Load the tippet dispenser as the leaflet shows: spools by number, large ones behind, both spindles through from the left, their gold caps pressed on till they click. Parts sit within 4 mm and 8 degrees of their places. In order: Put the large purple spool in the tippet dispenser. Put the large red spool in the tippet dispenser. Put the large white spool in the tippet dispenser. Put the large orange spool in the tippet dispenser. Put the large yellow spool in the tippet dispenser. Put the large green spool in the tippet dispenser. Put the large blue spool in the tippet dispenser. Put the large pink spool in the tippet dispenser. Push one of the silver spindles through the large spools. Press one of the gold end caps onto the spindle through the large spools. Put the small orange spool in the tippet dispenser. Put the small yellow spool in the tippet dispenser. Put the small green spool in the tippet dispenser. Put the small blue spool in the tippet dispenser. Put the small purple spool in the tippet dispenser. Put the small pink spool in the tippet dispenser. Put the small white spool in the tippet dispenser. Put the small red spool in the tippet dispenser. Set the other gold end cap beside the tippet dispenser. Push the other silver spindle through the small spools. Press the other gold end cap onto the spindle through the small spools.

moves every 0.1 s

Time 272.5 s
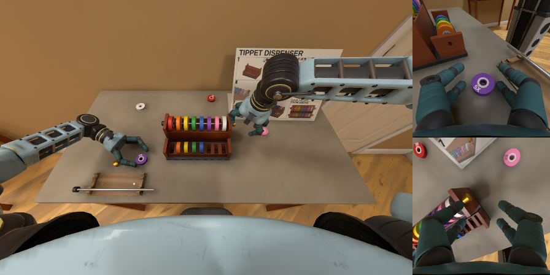C559 R534597323494597525583518447058t519463631i519537631m481537631r481463632e606532281 L432628305583540460457500410057t519537631i519464631m481463631r481537631e379568260 E500558

R521504514512479502500
R520505515513479502500
R519506515514480501500
R518508516515480501500
R517508516516481501500
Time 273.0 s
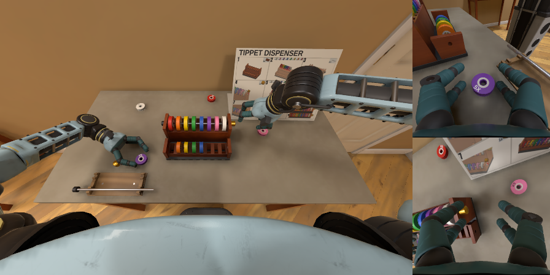C559 R542600331482590539594528479058t519463631i519537631m481537631r481463632e616539271 L432628305582540460457500410057t519537631i519464631m481463631r481537631e379568260 E500558

R516508516516482501500
R516509515517482501500
R515510515518483500500
R514511516519483500500
R513512516519484500500
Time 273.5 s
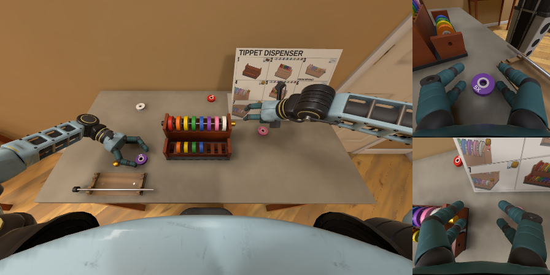C559 R547604338470578554595529510058t519463631i519537631m481537631r481463632e622545261 L432628305582540460457500410057t519537631i519464631m481463631r481537631e379568260 E500558

R513514516519485500500
R515515514520486500500
R517516511521486500500
R520516506521487499500
R522515502521488499500
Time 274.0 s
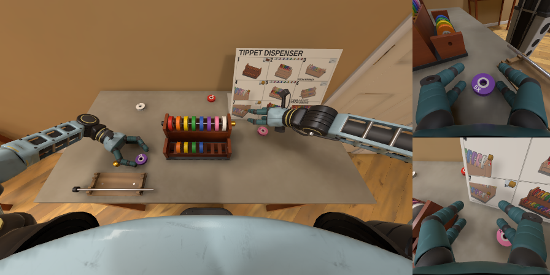C559 R554609344458561567590521537058t519463631i519537631m481537631r481463632e625550253 L432628305582540460457500410057t519537631i519464631m481463631r481537631e379568260 E500558

R522513498519490499500
R520512494517491499500
R517510493513493499500
R511507494508495499500e501507489
hold
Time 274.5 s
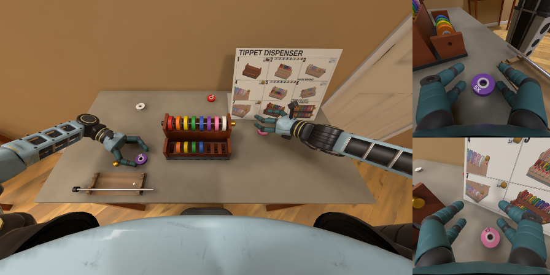C559 R560613342451548573586511550058t519463631i519537631m481537631r481463632e626553245 L432628305582541460457500410057t519537631i519464631m481463631r481537631e379568260 E500558

R502501498
R500499499501500500500e499501500
hold
hold
Re500509496
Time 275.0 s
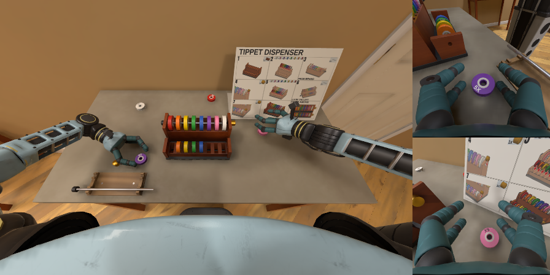C559 R561613342451547573586511551058t519463631i519537631m481537631r481463632e626554244 L432627305582540460457500410057t519537631i519464631m481463631r481537631e379568260 E500558

Re499501500
Re499513494
Re499501500
Re499517491
Re499520490
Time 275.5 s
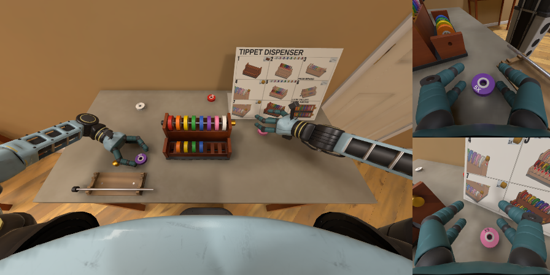C559 R561613342451547573586511551058t519463631i519537631m481537631r481463632e626554244 L432627305582540460457500410057t519537631i519464631m481463631r481537631e379568260 E500558

Re498524488
Re498529485
R500500499e497535482
Re495545478
Re495546477
Re498525487
Re499516492
R502502498502499500500e499514493
R507511494507497499500
R513520490513494498500e501512492 Le498506498
R514527491513495498500e499504502 Le502497502
